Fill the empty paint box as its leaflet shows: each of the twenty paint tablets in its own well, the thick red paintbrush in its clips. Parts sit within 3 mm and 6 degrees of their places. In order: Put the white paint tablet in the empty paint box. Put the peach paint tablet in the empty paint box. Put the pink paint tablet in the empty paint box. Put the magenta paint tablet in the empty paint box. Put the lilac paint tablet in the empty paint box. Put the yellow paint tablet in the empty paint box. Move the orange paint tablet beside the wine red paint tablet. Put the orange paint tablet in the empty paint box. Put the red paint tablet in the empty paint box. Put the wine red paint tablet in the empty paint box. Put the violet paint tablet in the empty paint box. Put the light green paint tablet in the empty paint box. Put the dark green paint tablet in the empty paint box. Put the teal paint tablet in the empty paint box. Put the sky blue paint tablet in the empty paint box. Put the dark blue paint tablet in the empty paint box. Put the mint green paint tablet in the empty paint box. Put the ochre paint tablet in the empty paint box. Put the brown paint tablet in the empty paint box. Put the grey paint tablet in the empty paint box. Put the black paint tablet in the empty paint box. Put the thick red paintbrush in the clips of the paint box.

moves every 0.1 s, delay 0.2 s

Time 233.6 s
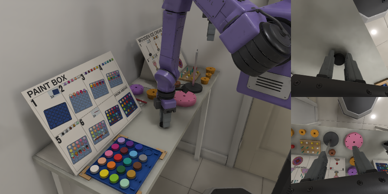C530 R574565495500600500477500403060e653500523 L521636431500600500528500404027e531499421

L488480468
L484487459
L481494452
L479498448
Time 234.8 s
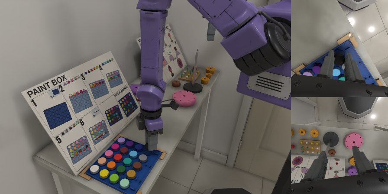C530 R574565494500600500477500403060e653500523 L506632392500600501528501404027e514492389

hold
hold
L500500500
hold
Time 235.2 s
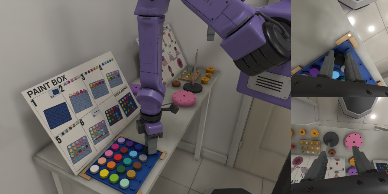C530 R574565495500600500477500403060e653500523 L506634392500600500528500404027e512495390

L500501501
L500502502
L500503502
L500504501
L500505500
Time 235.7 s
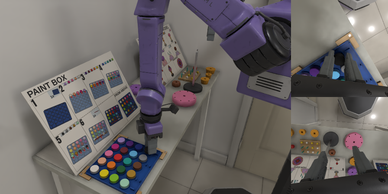C530 R574565495500600500477500403060e653499523 L506634392500600500528500404027e512496390

L500505500
L499504501
L500503501
hold
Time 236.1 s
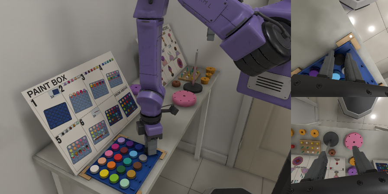C530 R574565495500600500477500403060e653499523 L506636392500600500528500404027e511497391

L500501501
hold
hold
hold
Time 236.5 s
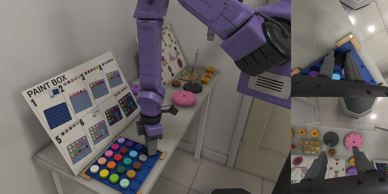C530 R575565494500600500477500403060e653499523 L506636392500600500528500404027e511497391

L500501501500500500514
L500501501500500500507
hold
hold
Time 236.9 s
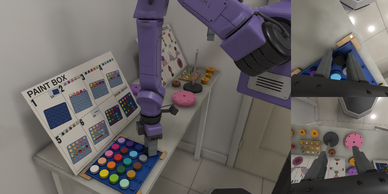C530 R574565495500600500477500403060e653500523 L506636392500600500528500404041e511497391

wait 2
L500497500
L501492502
L502485506
L504480512
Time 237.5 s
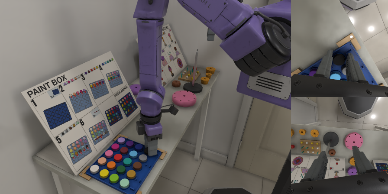C530 R574565495500600500477500403060e653500523 L506636392500600500528500404034e511497391

L506481520500502500500
L507484527500504500500
L506487534499507500500
L506489539499511500503
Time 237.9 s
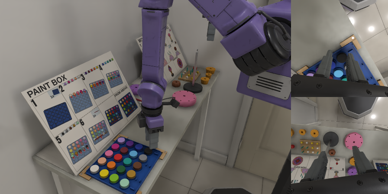C530 R574565494500600500477500403060e653499523 L507630396500600500528500404034e516491393

L505491544499514500500e519496523
L504493548499516500496
L503493550499516500500
L503494552499517500500
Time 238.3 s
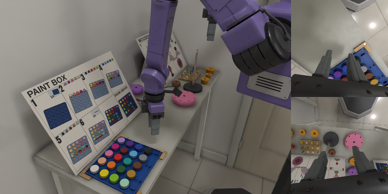C530 R574565495500600500477500403060e653499523 L509625410500600499516499401037e524488402

L501496553499518500500
L500498555499519500496
L498499555499519499500
L496498555499519500500
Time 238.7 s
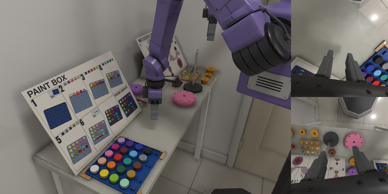C530 R574565495500600500477500403060e653499523 L510623429499600497494497400031e531489411

L493499554499518500500
L490499554499518500497
L487501552499517500500
L483502549499516500500
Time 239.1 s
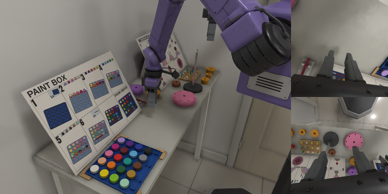C530 R574565495500600500477500403060e653499523 L509623449498600495470495405027e533494418

L480504545500514500500
L478506540500512500500
L477509532500509501500
L476511525
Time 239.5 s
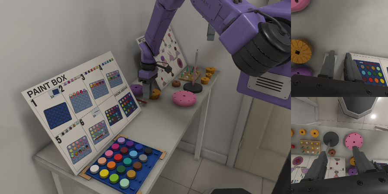C530 R574565495500600500477500403060e653500523 L503623467498600494451493413024e530504424

L478514516
L482515509
L488515503
L494512501
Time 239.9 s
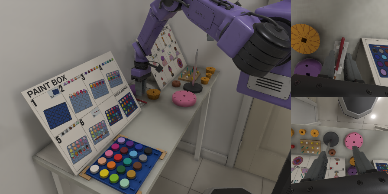C530 R574565495500600500477500403060e653500523 L495627478497600493445493417024e526515428

L498507500
hold
hold
hold
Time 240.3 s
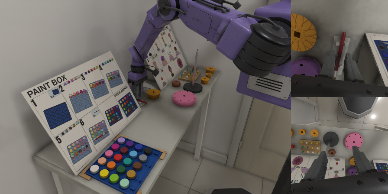C530 R574565495500600500477500403060e653500523 L492632478496600494445493417024e525520428

L499502499
L498504499500501500503
L498506498
L498507499500500500495
L499507499
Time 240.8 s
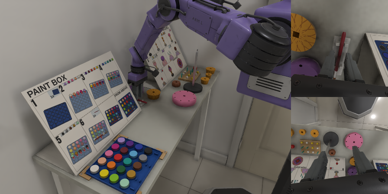C530 R574565495500600500477500403060e653500523 L491633478496600494444493417027e524521428

L500506499500500500497
L500504499
hold
L500500500
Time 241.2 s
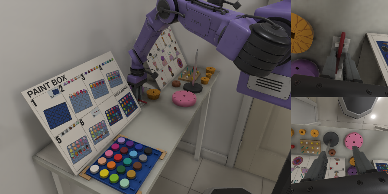C530 R574565495500600500477500403060e653500523 L491635478496600494444493417020e524523429

hold
L500500500500500500495
L500500500
L500500500500500500495
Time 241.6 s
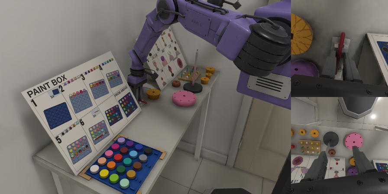C530 R574565495500600500477500403060e653500523 L491635478496600494444493417020e524523429

hold
L500500500500500500497
hold
hold
